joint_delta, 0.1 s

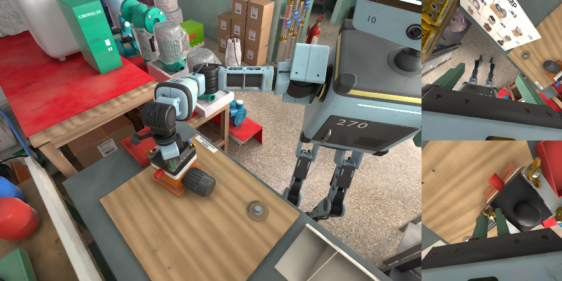R joints 84 85 -49 86 87 -103 52, 408 -614 186, 1 0 -100, -79 -61 -1, 17. L joints 150 0 -81 59 121 -115 69, 432 -20 479, 0 0 -100, 0 -100 0, 110. Torso joints 447. Base. Camera 781 -348 772, -64 -22 -74, -28 96 -3

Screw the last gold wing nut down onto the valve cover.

R499502500501501501523483 L500500500501500500501500 B500500500
